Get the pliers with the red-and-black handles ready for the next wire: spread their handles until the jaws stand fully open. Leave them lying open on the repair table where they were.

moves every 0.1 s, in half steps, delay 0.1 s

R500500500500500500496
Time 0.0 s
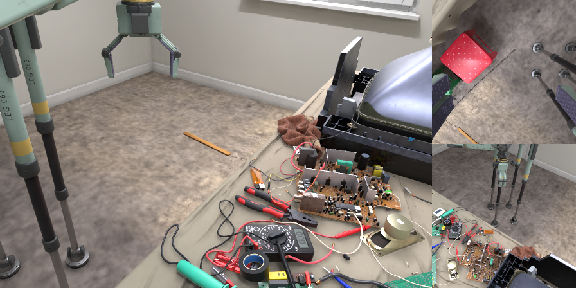C531 R463564423500600500403500477120e424525344

R502502498
R506504499500498500493
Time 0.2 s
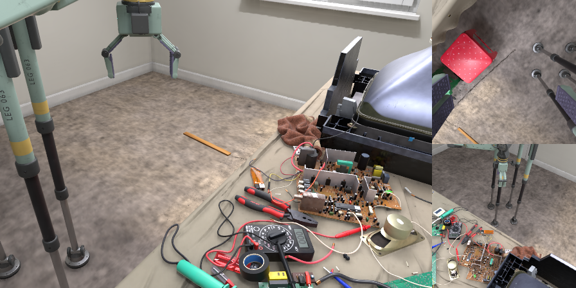C531 R463564423500600500403500477118e424525344

R512508495500496500500
R519512492500492500496
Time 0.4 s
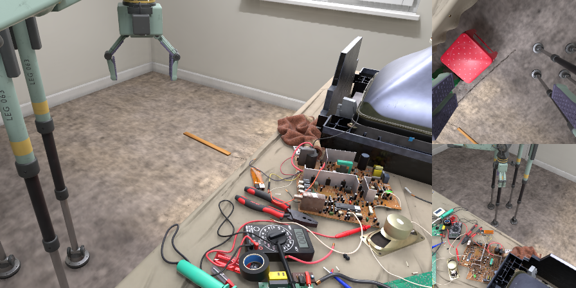C531 R464565422500600500403500476112e424525344

R525516486500490500500
R534520483500488500495
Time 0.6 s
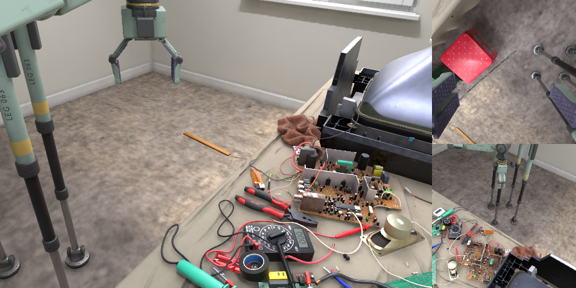C531 R466566421500600500404500473109e425526344

R542524480500484500500
R548530478500482500495
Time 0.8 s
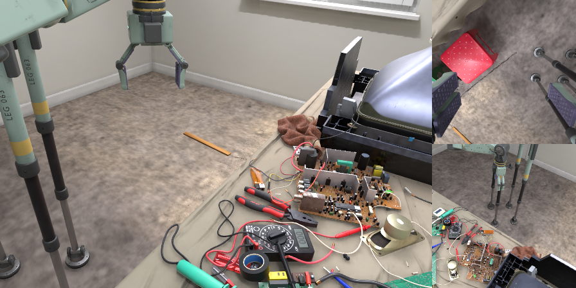C531 R470568419500600500405500469104e425528344

R552532474500480500500
R557534473500478498496
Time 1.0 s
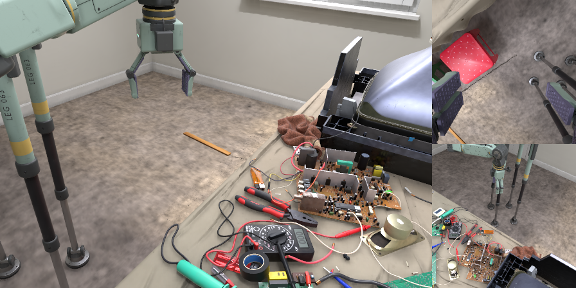C531 R475572417499600500407499463101e426531344

R561536469500476498500
R565538468500476498495e511522507
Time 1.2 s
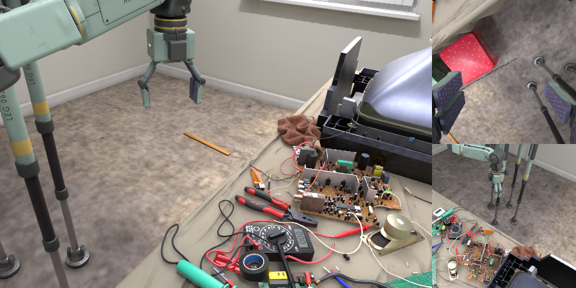C531 R481575414500600500411500455098e428534344

R567540466500476500500e513522511
R567540468498474498495e513520513
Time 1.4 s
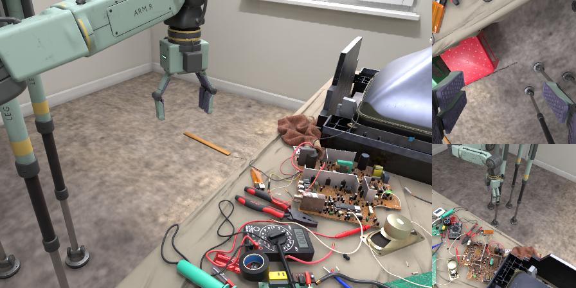C531 R488579410499600500415500447093e429537344

R569542468500474498500e513520515
R567540468500476498496e515522517
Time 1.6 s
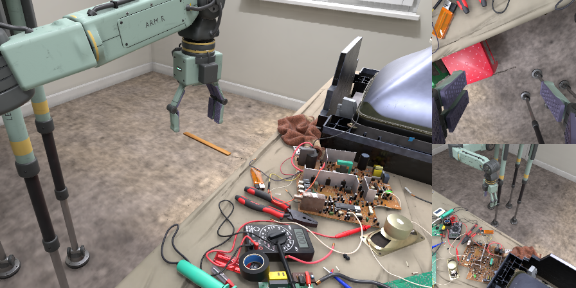C531 R495584407499600500421499439090e430539346

R565538470500476498500e516522521
R563536471500476498495
